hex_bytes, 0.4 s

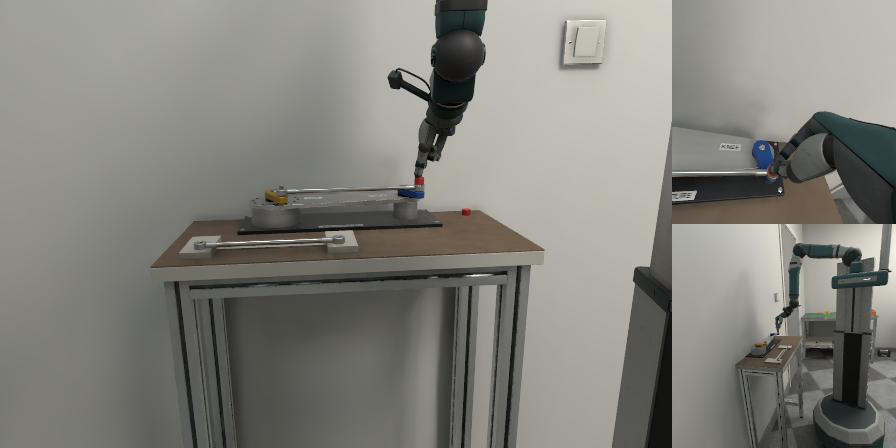R 156 123 879, -31 94 15, 43 0 90, 0, tips 15 39 125, 17 52 126, 6 43 74. Base. Camera 1083, -1 25 97, 100 2 0

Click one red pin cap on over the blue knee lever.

7B67FA8B8800800800FFF80484E7E180D7997DD7FF8007E2800800800
